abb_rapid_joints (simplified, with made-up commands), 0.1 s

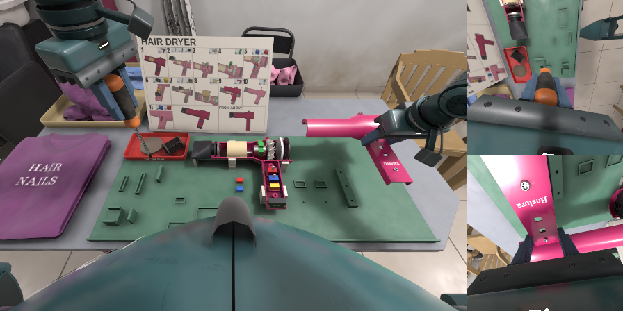R joints 81 81 -86 119 72 -69 41, 444 -365 141, 38 0 -93, 1 100 0, 48. L joints 106 50 -83 113 107 -103 136, 391 196 288, 0 0 -100, -94 34 0, 29. Torso joints 407. Base. Head 0 52. Camera 105 0 509, 62 0 -78, 0 -100 0
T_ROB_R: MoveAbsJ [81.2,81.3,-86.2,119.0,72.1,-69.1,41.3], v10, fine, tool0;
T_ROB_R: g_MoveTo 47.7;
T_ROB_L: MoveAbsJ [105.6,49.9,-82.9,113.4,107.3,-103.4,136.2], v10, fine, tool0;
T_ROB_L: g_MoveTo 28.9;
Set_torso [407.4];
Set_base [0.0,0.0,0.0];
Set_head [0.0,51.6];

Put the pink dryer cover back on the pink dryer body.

T_ROB_R: MoveAbsJ [82.8,77.2,-86.5,123.7,70.0,-71.8,50.1], v300, fine, tool0;
T_ROB_R: g_MoveTo 37.8;
T_ROB_L: MoveAbsJ [105.1,40.6,-83.7,105.4,105.5,-102.1,140.4], v400, fine, tool0;
T_ROB_L: g_MoveTo 0.0;
